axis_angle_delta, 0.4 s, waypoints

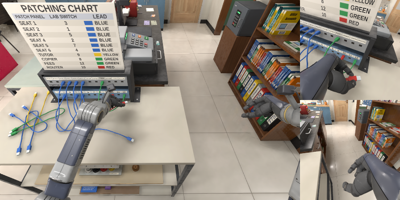R 458 -372 1058, 28 45 -85, 85 -53 0, 15, tips 15 25 124, 15 68 125, 6 43 74, -10 40 66, -22 39 59. L 586 141 964, 40 -57 -72, -79 -61 5, 3, tips 14 -32 125, 16 -55 126, 7 -45 63, -10 -43 56, -22 -42 51. Base. Head 0 47. Camera 113 -1 1494, 68 0 -73, 0 -100 0

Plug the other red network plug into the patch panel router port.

right position: 0.0 0.0 0.0; thumb: 0.0 0.0 0.0; index: 0.0 -0.1 0.0; middle: 0.0 0.0 0.0; ring: 0.0 0.0 0.0; little: 0.0 0.0 0.0
left position: 1.9 0.3 1.4; rotation: 0.00 0.06 1.00 17.4; gripper: 0.0; thumb: 0.4 -1.6 -0.5; index: 0.2 1.5 -0.6; middle: 0.0 -0.1 -0.1; ring: 0.0 -0.1 -0.1; little: 0.0 0.0 0.0
head: -0.2 -0.1
